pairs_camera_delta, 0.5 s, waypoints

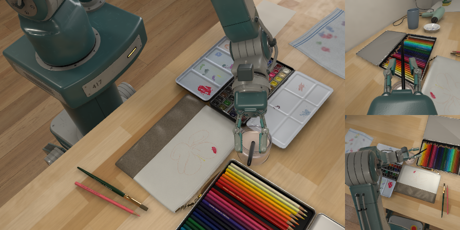R 137 55 580, -8 94 -33, -96 1 27, 28. Camera 628, -13 -57 -81

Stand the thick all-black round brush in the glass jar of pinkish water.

position x=-2 y=-60 z=-10 rotation rx=+0.1 ry=+0.1 rz=-0.1 grip=+42
